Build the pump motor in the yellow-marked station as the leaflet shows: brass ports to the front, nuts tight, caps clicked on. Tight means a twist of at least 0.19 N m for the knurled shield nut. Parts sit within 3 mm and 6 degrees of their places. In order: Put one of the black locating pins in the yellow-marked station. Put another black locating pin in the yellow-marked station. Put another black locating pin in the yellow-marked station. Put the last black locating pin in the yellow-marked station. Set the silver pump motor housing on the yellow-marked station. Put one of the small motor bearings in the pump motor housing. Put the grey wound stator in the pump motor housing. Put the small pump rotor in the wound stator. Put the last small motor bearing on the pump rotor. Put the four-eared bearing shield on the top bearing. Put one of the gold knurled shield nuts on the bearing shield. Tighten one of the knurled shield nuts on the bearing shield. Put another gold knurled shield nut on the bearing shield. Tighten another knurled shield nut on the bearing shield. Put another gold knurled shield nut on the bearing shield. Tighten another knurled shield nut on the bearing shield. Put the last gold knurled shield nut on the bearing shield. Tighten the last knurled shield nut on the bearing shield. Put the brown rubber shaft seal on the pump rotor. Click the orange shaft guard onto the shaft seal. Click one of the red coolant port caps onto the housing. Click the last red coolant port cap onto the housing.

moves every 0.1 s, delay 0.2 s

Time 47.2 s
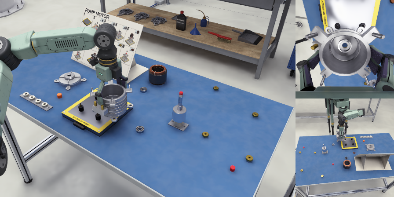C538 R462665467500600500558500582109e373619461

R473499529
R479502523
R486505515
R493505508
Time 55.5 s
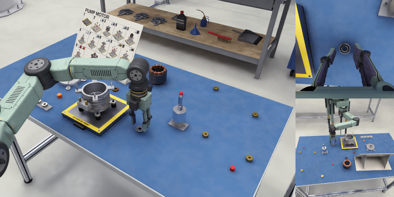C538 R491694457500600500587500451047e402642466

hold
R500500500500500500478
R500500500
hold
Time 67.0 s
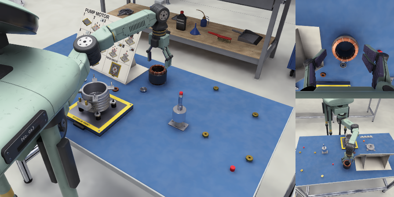C538 R511677549500600500582500442095e439634497

R500512499
hold
hold
R500500499500500500471
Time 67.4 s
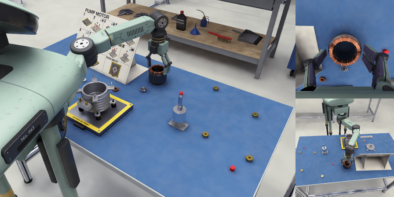C538 R510684548500600500579500439095e435637498

R500500500
hold
hold
hold
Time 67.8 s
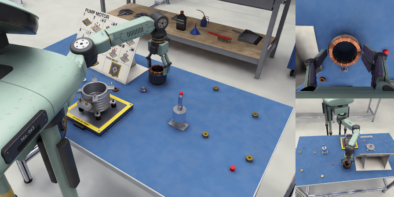C538 R510684548500600500579500439089e435637498

hold
hold
hold
hold
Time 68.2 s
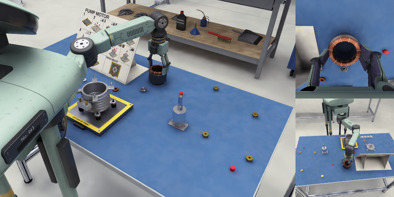C538 R510684547500600500579500439078e436637498

hold
R500499500
R500497500
R500496500
R500494500
R500493500500500500500
R500492500
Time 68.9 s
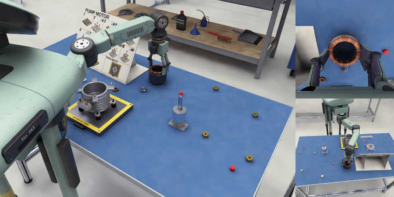C538 R510684547500600500579500439078e436637498

R500490500
R499489500
R500488499
R500489498
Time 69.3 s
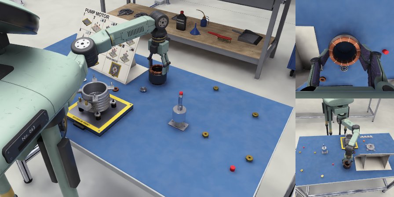C538 R510684548500600500579500439078e436636498

R500490499
R499487499
hold
hold
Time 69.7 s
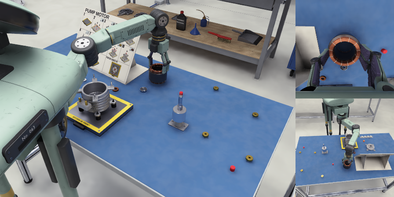C538 R511682548500600500579500439078e436636498

hold
hold
hold
hold
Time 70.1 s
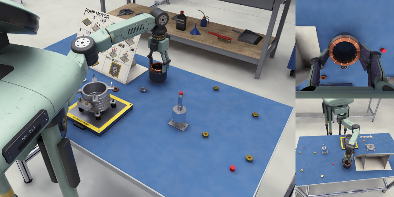C538 R511681548500600500579500439078e436635498

R499492498
hold
R499492498
hold
R499493499
hold
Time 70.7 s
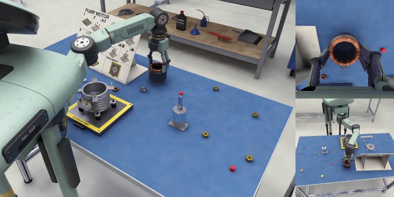C538 R510681547500600500579500439078e436635498

R499492499
R498489497
R497487495
R494485492
R492485488
R489484484
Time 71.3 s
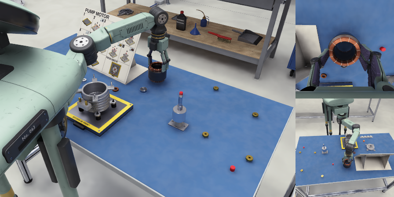C538 R510679547500600500579500439078e435634498

R488484481
R487485481
R487488481
R489490483
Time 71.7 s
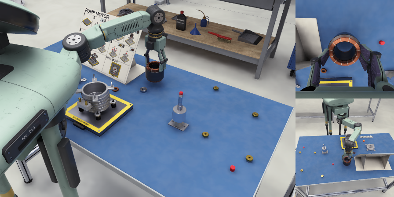C538 R506676541500600500579500439078e428631498

R490492486
R493493491
R495495494
hold
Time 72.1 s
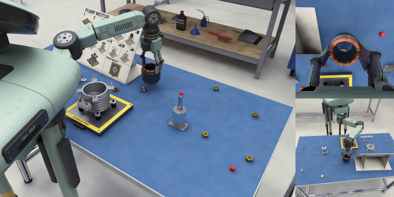C538 R501674534500600500579500439078e419630498

hold
hold
B501500500
B506498501
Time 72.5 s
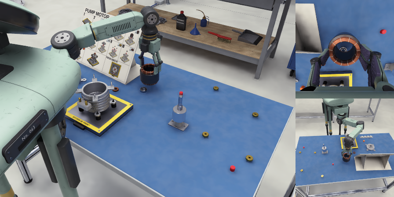C538 R500674533500600500579500439078e418630498

B511496501
B510497501
hold
hold
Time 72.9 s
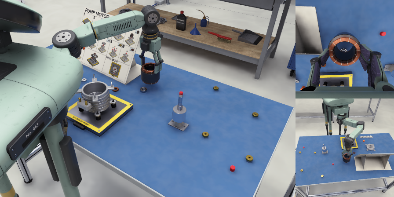C538 R502674536500600500579500439078e419630500

hold
hold
hold
hold
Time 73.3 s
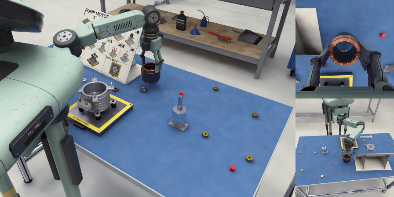C538 R502674536500600500579500439078e420630501

hold
R499490499
R498486499
R495481497
